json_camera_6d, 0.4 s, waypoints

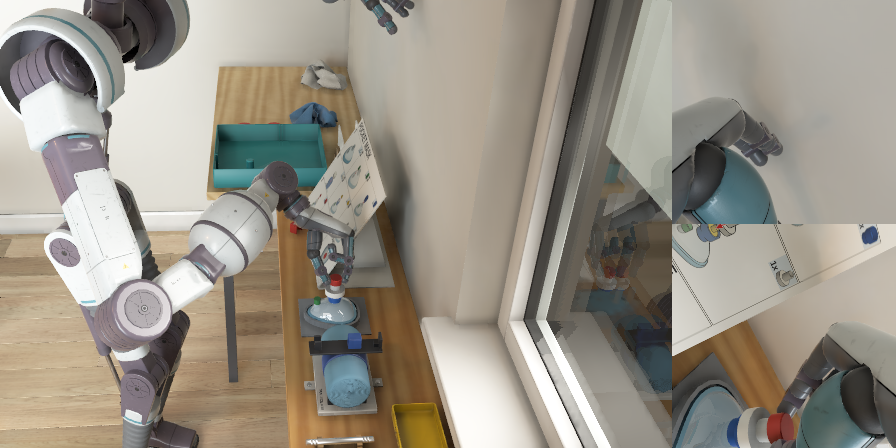R -1 119 1691, 11 99 3, 98 -12 17, 10, tips 17 36 153, 23 78 155, 9 56 79. L 135 -451 1624, 77 62 14, -29 55 -79, 119, tips 21 13 152, 30 -130 154, 6 -130 154. Camera 1131, 4 -84 -54
{"right": {"position": [-0.001, 0.119, 1.691], "rotation": [-0.177, -0.007, 0.984, 0.978, -0.116, 0.175], "gripper": 0.010, "thumb": [0.017, 0.036, 0.153], "index": [0.023, 0.078, 0.155], "middle": [0.009, 0.056, 0.079]}, "left": {"position": [0.135, -0.451, 1.624], "rotation": [0.564, -0.565, -0.602, -0.292, 0.545, -0.786], "gripper": 0.119, "thumb": [0.021, 0.013, 0.152], "index": [0.030, -0.130, 0.154], "middle": [0.006, -0.130, 0.154]}}

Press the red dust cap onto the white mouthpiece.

{"right": {"position": [-0.001, 0.120, 1.692], "rotation": [-0.181, -0.008, 0.983, 0.978, -0.111, 0.179], "gripper": 0.000, "thumb": [0.017, 0.035, 0.153], "index": [0.022, 0.078, 0.155], "middle": [0.009, 0.055, 0.079]}, "left": {"position": [0.136, -0.452, 1.624], "rotation": [0.564, -0.565, -0.602, -0.292, 0.545, -0.786], "gripper": 0.119, "thumb": [0.021, 0.013, 0.152], "index": [0.030, -0.130, 0.154], "middle": [0.006, -0.130, 0.154]}}
